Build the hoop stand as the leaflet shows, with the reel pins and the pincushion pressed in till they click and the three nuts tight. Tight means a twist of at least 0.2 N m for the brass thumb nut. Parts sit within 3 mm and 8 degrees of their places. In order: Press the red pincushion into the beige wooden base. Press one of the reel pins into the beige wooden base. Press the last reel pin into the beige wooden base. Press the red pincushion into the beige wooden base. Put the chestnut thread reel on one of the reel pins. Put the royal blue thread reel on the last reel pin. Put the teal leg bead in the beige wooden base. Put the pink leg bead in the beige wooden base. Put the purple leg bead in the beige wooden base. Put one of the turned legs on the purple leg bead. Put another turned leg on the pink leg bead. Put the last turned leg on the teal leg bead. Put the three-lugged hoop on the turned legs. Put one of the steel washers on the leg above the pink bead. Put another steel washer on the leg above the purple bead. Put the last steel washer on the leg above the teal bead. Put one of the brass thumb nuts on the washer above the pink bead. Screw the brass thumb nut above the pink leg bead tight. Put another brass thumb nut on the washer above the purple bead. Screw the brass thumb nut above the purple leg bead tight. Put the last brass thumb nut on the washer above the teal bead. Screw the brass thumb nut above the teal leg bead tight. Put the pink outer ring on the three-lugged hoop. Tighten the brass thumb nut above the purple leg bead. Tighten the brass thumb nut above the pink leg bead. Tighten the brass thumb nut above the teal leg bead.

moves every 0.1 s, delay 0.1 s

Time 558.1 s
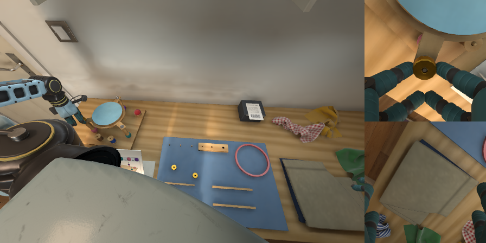C557 R635602250501600500449500586112t519434631i519566631m481566631r481434631e615546176 L373639341492600494554499416020t519518630i519481630m481493627r481506627e383543280 E529557

L499499507500544500500
L500500506500544500500
L501500506500544500500
L502500506500544500500
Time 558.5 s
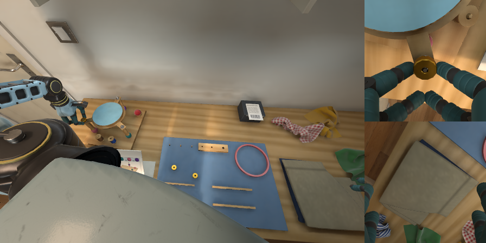C557 R635603250501600500449500586112t519434631i519566631m481566631r481434631e615546176 L372639343490600499502499400020t519518630i519482630m481493627r481506627e383545279 E529557

L503499506500544500500
L504499505500544500500e499503498
L505500505500544500500
L506499504500544500500t500491498i500512496m500503499r500497499
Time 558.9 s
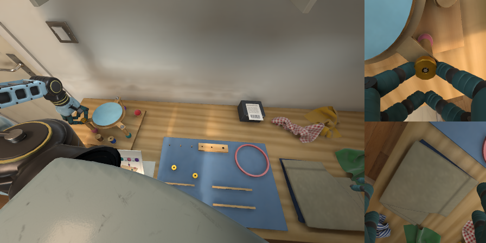C557 R635603250500600500449500586112t519434631i519566631m481566631r481434631e615546176 L373639346491600504449499414016t519516630i519484630m481493627r481506627e383545279 E529557

L506499503500543500500
L506499502500543499500
L507499501500542499500
L506500501501537500500
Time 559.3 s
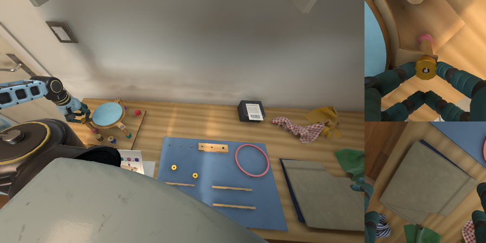C557 R635603250501600500449500586112t519434631i519566631m481566631r481434631e615546176 L374639348495600508412499453015t519516631i519485630m481494627r481505627e383545279 E529557

L505500500501529500500e499503497
L503500499500518500500
hold
hold
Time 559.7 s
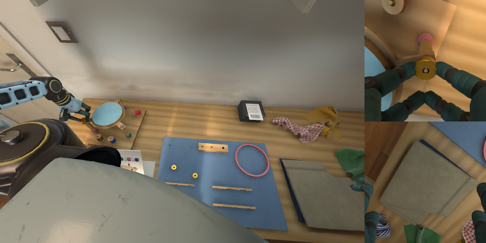C557 R635603250500600500449500586112t519434631i519566631m481566631r481434631e614546176 L376639349498600509401499490015t519516631i519485630m481494627r481505627e383545278 E529557

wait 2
Lt500495499i500506498m500501500r500499500
Lt500501500i500501500m500501500r500501500
Lt500502500i500498500m500498500r500502500
Lt500504500i500496500m500496500r500504500
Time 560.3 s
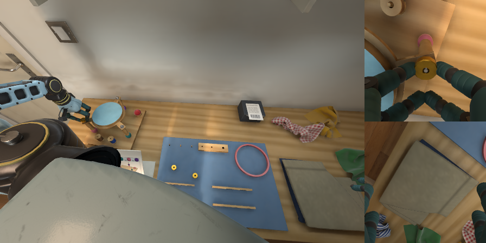C557 R635603250500600500449500586112t519434631i519566631m481566631r481434631e614546176 L376639349498600509400499492017t519517631i519484630m481494627r481506627e383545278 E529557

Lt500508500i500491500m500488502r500513502
Lt500506500m500486503r500515503
Lm500487503r500513503
L500499500t500501500i500496501m500491502r500509502
